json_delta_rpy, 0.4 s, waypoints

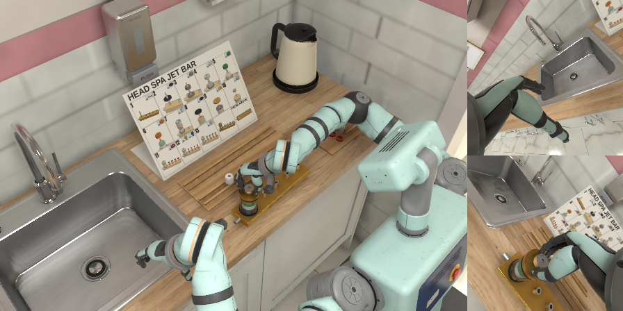R 474 120 124, -1 0 -100, 98 22 -1, 28, tips 14 20 104, 21 59 105, 5 61 106. L 356 478 272, 1 1 -100, -91 -42 -1, 81, tips 13 10 103, 18 -89 104, 3 -90 105. Base. Camera -88 690 1118, 50 -46 -73, -68 -73 -1

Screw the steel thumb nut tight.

{"right": {"position": {"x": -1.2, "y": -0.9, "z": 0.3}, "rotation": {"roll": 0.1, "pitch": -0.1, "yaw": 50.6}, "grip": 0.40, "thumb": {"thumb_x": -1.0, "thumb_y": -2.5, "thumb_z": 0.0}, "index": {"index_x": -1.0, "index_y": 2.7, "index_z": 0.0}, "middle": {"middle_x": -0.1, "middle_y": 2.2, "middle_z": 0.0}}, "left": {"position": {"x": -0.1, "y": 0.8, "z": -0.4}}, "base": {"forward": -0.2, "left": 0.1, "turn_left": 0.0}}
